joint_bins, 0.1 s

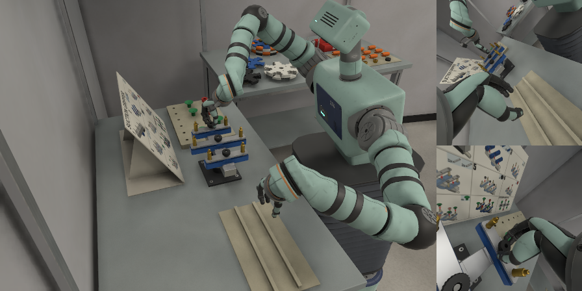R joints 142 34 -118 95 139 -103 168, 520 -77 131, 1 0 -100, 46 -89 0, 25, tips 12 20 104, 18 58 105, 3 57 106. L joints 39 82 -1 99 157 -115 -14, 442 356 139, 0 0 -100, -13 99 0, 36, tips 13 -15 104, 18 -64 105, 3 -63 105. Torso joints 180. Base. Camera 656 911 750, -13 -80 -58, -98 18 -3

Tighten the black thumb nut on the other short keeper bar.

128 128 128 128 128 128 128 105 128 129 128 128 127 128 128 128 128 128 128 128 128 128 128 128 114 128 128 128 128 128 128 128 128 128 128 128 128 128
